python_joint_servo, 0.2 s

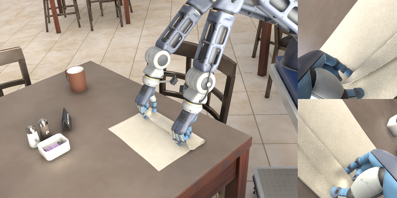R joints 4 62 31 78 -31 25 -10, 797 61 777, -14 -15 -98, 71 68 -21, 17, tips 13 19 104, 12 60 106, 6 36 61, -8 33 56. L joints -13 44 -25 118 29 2 13, 668 222 777, -15 -15 -98, -71 -68 21, 16, tips 12 -19 104, 13 -59 105, 5 -37 61, -8 -34 56. Torso joints 482. Camera 656 1148 1501, 11 -85 -52, -99 -8 -8
right.servo_j([0.063, 1.076, 0.546, 1.363, -0.547, 0.443, -0.179])
right.gripper.move(0.017)
right.move_thumb(0.013, 0.019, 0.104)
right.move_index(0.012, 0.060, 0.106)
right.move_middle(0.006, 0.036, 0.061)
right.move_ring(-0.008, 0.033, 0.056)
left.servo_j([-0.221, 0.771, -0.429, 2.054, 0.500, 0.031, 0.219])
left.gripper.move(0.016)
left.move_thumb(0.012, -0.019, 0.104)
left.move_index(0.013, -0.059, 0.105)
left.move_middle(0.005, -0.037, 0.061)
left.move_ring(-0.008, -0.034, 0.056)
torso.move(0.482)

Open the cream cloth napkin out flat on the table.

right.servo_j([0.116, 1.062, 0.562, 1.468, -0.561, 0.238, -0.184])
right.gripper.move(0.018)
right.move_thumb(0.012, 0.018, 0.104)
right.move_index(0.012, 0.061, 0.106)
right.move_middle(0.006, 0.036, 0.062)
left.servo_j([-0.284, 0.785, -0.449, 2.125, 0.526, -0.170, 0.250])
left.gripper.move(0.018)
left.move_thumb(0.012, -0.018, 0.104)
left.move_index(0.012, -0.060, 0.105)
left.move_middle(0.005, -0.037, 0.062)
